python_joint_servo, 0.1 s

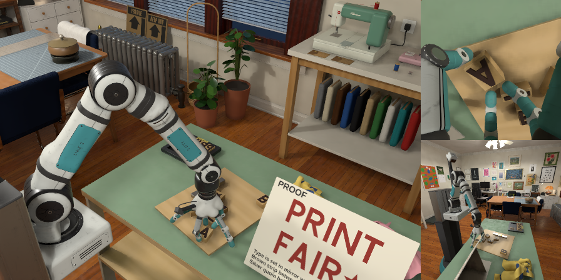R joints 30 28 120 0 32 -40, 453 -223 39, 0 0 -100, 98 19 0, 54, tips 0 -52 147, 112 -36 129, 15 21 147, -15 21 147, -110 -36 130. Torso joints 654. Base. Camera -298 -827 1044, 65 52 -56, 63 -78 1
arm.servo_j([0.516, 0.496, 2.086, -0.001, 0.558, -0.706])
arm.gripper.move(0.054)
arm.move_thumb(0.000, -0.052, 0.147)
arm.move_index(0.112, -0.036, 0.129)
arm.move_middle(0.015, 0.021, 0.147)
arm.move_ring(-0.015, 0.021, 0.147)
arm.move_little(-0.110, -0.036, 0.130)
torso.move(0.654)
base.move(0.000, 0.000, 0.000)

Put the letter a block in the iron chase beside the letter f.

arm.servo_j([0.516, 0.499, 2.088, -0.001, 0.552, -0.706])
arm.move_index(0.111, -0.036, 0.130)
arm.move_middle(0.015, 0.022, 0.147)
arm.move_little(-0.112, -0.036, 0.129)
